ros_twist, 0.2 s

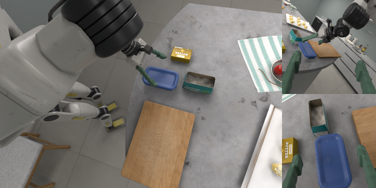R 513 -256 140, 42 -43 -80, -72 -69 -1, 124. L 433 107 278, 0 -99 -12, -92 -4 38, 124. Camera 382 -550 786, 2 34 -94, 88 -45 -15

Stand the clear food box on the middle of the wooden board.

right_twist: {linear: {x: 0.007, y: -0.019, z: -0.087}, angular: {x: 0.00, y: 0.00, z: 0.00}}
right_gripper: {position: 0.124}
left_twist: {linear: {x: 0.000, y: 0.000, z: 0.000}, angular: {x: 0.00, y: 0.00, z: 0.00}}
left_gripper: {position: 0.124}
